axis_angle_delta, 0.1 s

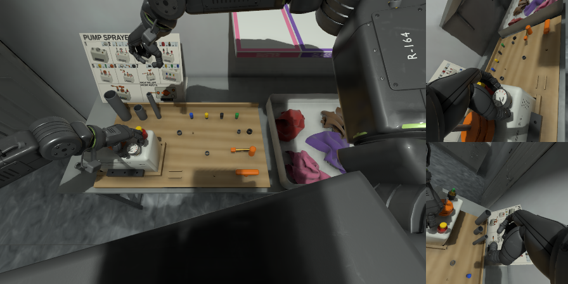R 551 42 372, 0 0 -100, 64 77 0, 12, tips 14 22 91, 14 57 92, 5 36 62, -8 34 55, -18 33 50. L 418 165 196, 1 2 -100, -56 83 1, 48, tips 13 -9 105, 20 -69 105, 5 -70 106, -9 -34 54, -18 -34 48. Base. Head -15 61. Camera 117 -16 681, 46 -13 -88, -26 -97 0

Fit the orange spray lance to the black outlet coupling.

right position: 0.0 0.0 0.0; thumb: 0.0 -0.1 0.0; index: 0.0 0.0 0.0; middle: 0.0 0.0 0.0; little: 0.0 0.0 -0.1
left position: -0.2 -0.6 1.4; rotation: -0.07 0.08 0.99 0.8; gripper: 4.8; thumb: -0.1 0.0 0.0; index: 0.0 0.1 0.0; middle: 0.0 0.0 0.0; ring: 0.0 0.0 0.1; little: 0.0 0.0 0.0
base: 0.0 0.0 0.0
